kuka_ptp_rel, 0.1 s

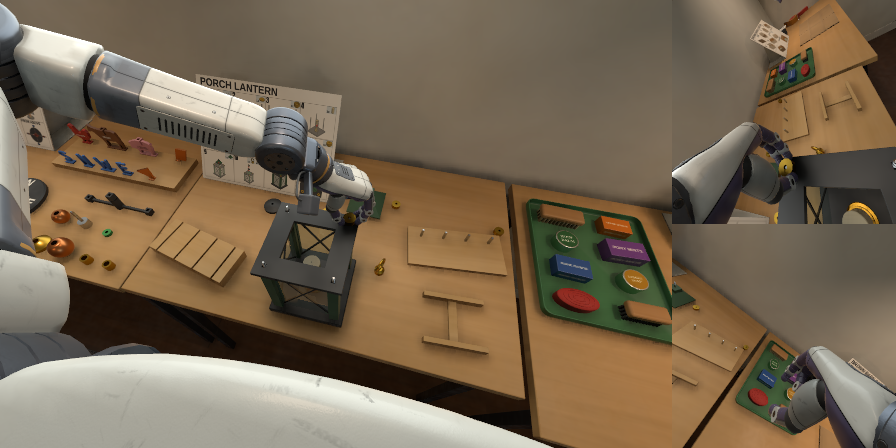R joints 88 101 -78 131 76 -65 35, 416 -407 1107, 0 0 -100, 100 -2 0, 22, tips 15 21 124, 15 73 125, 6 43 74, -10 40 66, -21 40 59. L joints 105 43 -123 119 77 -30 18, 461 73 983, 0 1 -100, -44 90 1, 18, tips 17 -30 124, 23 -63 125, 6 -63 125, -9 -41 58, -21 -40 52. Torso joints 755. Base. Head 14 55. Camera 120 16 1456, 56 14 -82, 24 -97 0

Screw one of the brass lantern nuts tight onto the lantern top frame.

R: PTP_REL {A1 0.06, A2 -0.11, A3 0.10, A4 -0.03, A5 0.06, A6 -0.18, A7 0.04}
R: GRIP(22.1)
L: PTP_REL {A1 -3.94, A2 1.18, A3 5.13, A4 -2.08, A5 6.91, A6 -4.03, A7 -12.89}
L: GRIP(2.3)
L: SET_ring({ring_x -0.4, ring_y -0.8, ring_z -1.0})
